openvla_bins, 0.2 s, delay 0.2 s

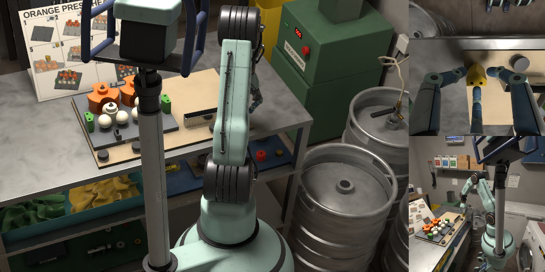R 118 -89 2109, -4 73 69, -99 -12 6, 42, tips 0 -29 147, 25 15 147, -25 15 146. Base. Camera 1444, 4 -73 -69

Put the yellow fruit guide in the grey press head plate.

128 128 128 128 128 128 58 128 132 128 124 126 128 131 126 128 128 128 128
